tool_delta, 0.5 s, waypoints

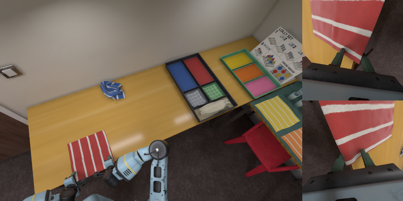R -221 1119 122, -22 83 51, -34 -55 76, 49. L -432 1120 25, -23 83 51, 34 56 -76, 48. Base. Camera 1943, 4 89 46, 100 -4 0

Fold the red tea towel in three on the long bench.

R498511476500500500495 L500487477500500500496
